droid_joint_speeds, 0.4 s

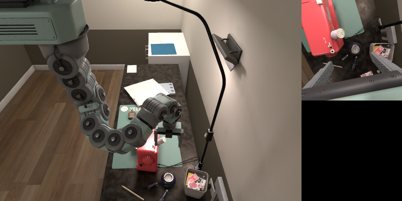R joints -2 5 33 33 84 -39 -38, 485 6 302, 0 0 -100, 100 -9 0, 110. Torso joints 592. Base. Camera 395 -634 1148, 0 76 -65, 100 -1 0

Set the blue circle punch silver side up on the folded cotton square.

[0.00, 0.00, 0.00, 0.00, 0.00, 0.00, 0.00, 0.00, 0.000, 0.000, -0.086, 0.000]
